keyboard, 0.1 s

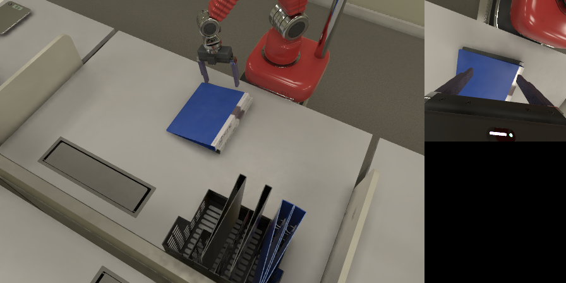R 40 1062 936, 20 97 -14, 90 -24 -35, 128. Camera 1171, 0 86 52, 100 0 0

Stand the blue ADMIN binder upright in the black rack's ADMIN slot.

> f3 w4 i1 e1
